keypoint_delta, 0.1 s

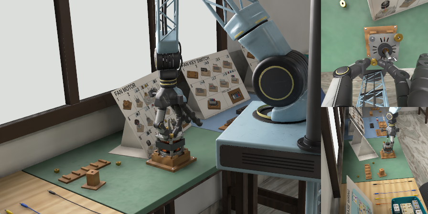R 7 588 1638, 0 100 0, 73 0 68, 16, tips 0 -23 176, 30 121 160, 0 17 178, -30 121 160. Base. Camera 1524, -2 29 96, 100 6 0

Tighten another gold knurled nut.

R500500500512500511488500489t500510497i500494504m500488495r500494505 B500500500
